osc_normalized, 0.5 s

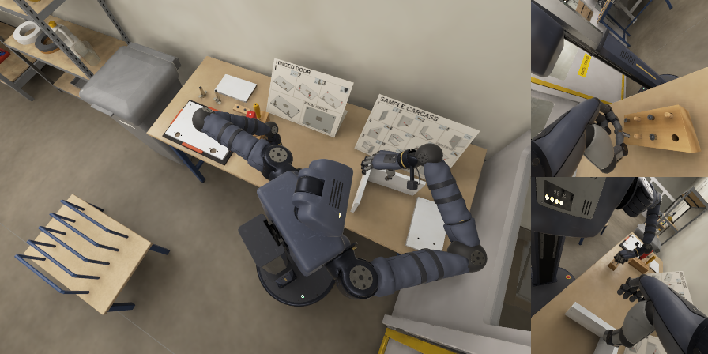R 384 28 306, 0 1 -100, -60 80 0, 68, tips 15 6 125, 21 88 125, 4 88 125, -13 89 122, -28 91 109. L 151 346 69, 24 -15 -96, 48 88 -2, 0, tips 18 -36 106, 19 -53 108, 7 -44 64, -10 -41 58, -22 -41 52. Base. Camera -95 -177 1282, 11 40 -91, 86 -50 -11

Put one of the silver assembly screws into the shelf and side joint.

[0.000, 0.000, 0.000, 0.000, 0.000, 0.000, -0.41, 0.000, 0.000, 0.000, 0.000, 0.000, 0.000, 0.000, 0.000, 0.000, 0.000, 0.000, 0.000, 0.000, 0.000, 0.000, -0.014, 0.008, 0.069, 0.000, 0.000, 0.000, 1.00, 0.000, 0.000, 0.000, 0.000, 0.000, 0.000, 0.000, -0.007, -0.003, -0.003, -0.007, -0.007, -0.003, -0.007, -0.007, 0.000, 0.000, 0.000]
